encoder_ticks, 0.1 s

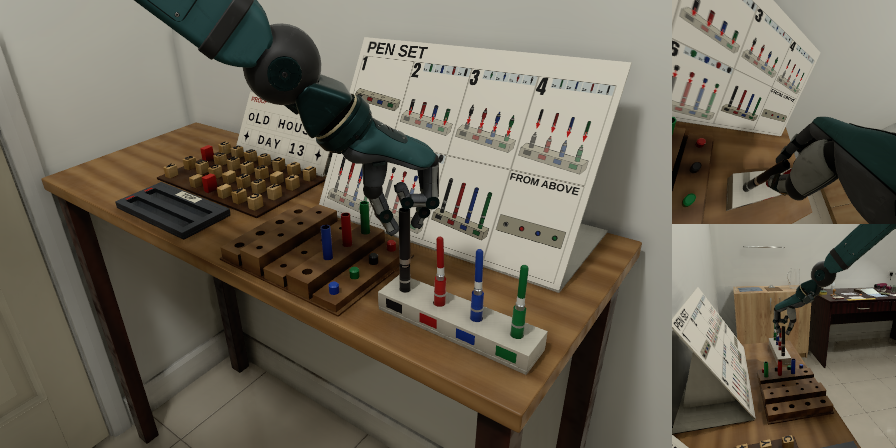R joints 20 34 99 6 0, 658 -201 928, 5 -2 -100, 94 -34 6, 7, tips 13 31 124, 18 62 125, 7 44 71. Torso joints 605. Camera 322 -692 1257, 39 78 -48, 88 -48 -7
2275,2440,3177,2117,2048,7,13,31,124,18,62,125,7,44,71,605

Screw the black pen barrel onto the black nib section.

2275,2440,3176,2117,2048,0,2,37,124,28,57,125,7,44,70,605
